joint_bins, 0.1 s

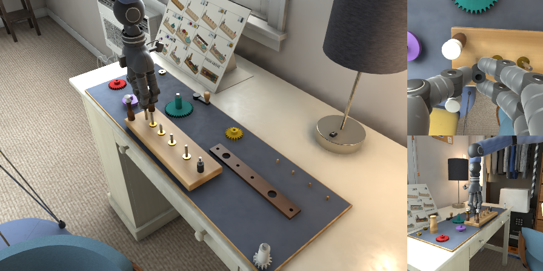R joints 103 32 -116 122 -69 -1 -103, 614 -122 112, 0 -1 -100, 18 -98 1, 4, tips 0 -14 176, 15 13 178, -15 13 178. Torso joints 705. Base. Camera 402 -949 701, 33 67 -66, 89 -45 -1

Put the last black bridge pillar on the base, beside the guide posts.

126 128 127 127 129 126 127 0 128 128 128 128 128 128 128 128 128 128 128 128 128
